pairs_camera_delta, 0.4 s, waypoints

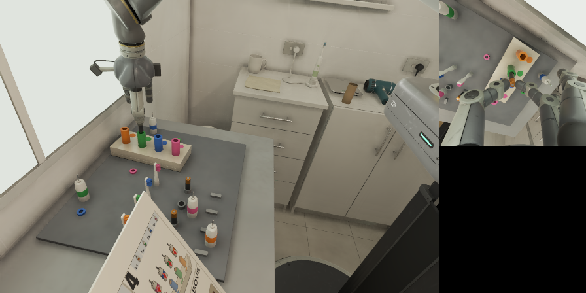R -232 -93 724, -11 77 63, -24 -64 73, 9, tips 0 -17 175, 30 97 176, 0 15 178, -30 96 176. Base. Camera 523, 10 -81 -58

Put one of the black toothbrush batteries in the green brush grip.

position x=-1 y=+6 z=+5 rotation rx=+0.0 ry=-0.1 rz=+0.1 grip=-9 thumb thumb_x=+0 thumb_y=+8 thumb_z=-3 index index_x=+0 index_y=+0 index_z=+0 middle middle_x=+0 middle_y=-13 middle_z=-6 ring ring_x=+0 ring_y=+0 ring_z=+0 | base forward=+0 left=+0 turn_left=+0.0
